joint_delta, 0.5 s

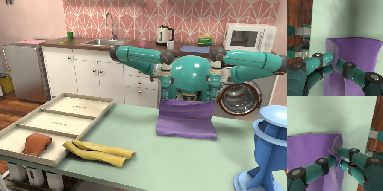R joints 150 70 -86 120 -59 90 74, 402 -117 916, -3 0 -100, -99 -12 3, 0, tips 0 -6 141, 12 12 145, -12 11 145. L joints 149 73 -79 121 -56 95 89, 388 127 944, -3 0 -100, 99 12 -3, 1, tips 0 9 143, 12 -9 145, -12 -9 145. Torso joints 280. Base. Camera 1436 46 1408, -88 -24 -41, -27 96 1

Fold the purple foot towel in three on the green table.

R469471491433465501455499t500515492i500483492m500483492 L449491481453439489443499t500480489i500515493m500517492 B500500500
